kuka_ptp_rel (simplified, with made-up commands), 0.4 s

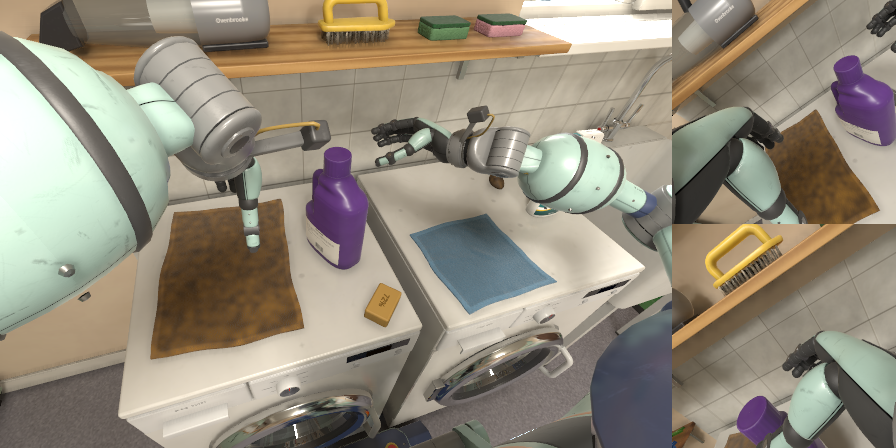R joints 87 47 -70 117 -134 52 -55, 603 -50 314, 30 87 -40, 94 -33 0, 86, tips 15 -3 124, 21 98 126, 4 98 125, -12 98 122. L joints -11 132 46 121 108 -68 59, 441 218 354, 0 0 -100, -100 0 0, 96, tips 15 12 123, 21 -106 124, 4 -106 125, -13 -107 122. Torso joints 354. Camera 105 215 652, 66 -24 -71, -30 -95 4

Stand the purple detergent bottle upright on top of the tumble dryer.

R: PTP_REL {A1 -2.25, A2 -6.73, A3 -1.00, A4 -3.53, A5 -6.11, A6 1.16, A7 2.66}
R: GRIP(73.0)
R: SET_thumb({thumb_x 0.2, thumb_y 5.7, thumb_z 0.1})
R: SET_index({index_x -0.1, index_y -3.9, index_z 0.1})
R: SET_middle({middle_x 0.0, middle_y -1.0, middle_z 0.0})
R: SET_ring({ring_x 0.0, ring_y -2.0, ring_z 0.0})
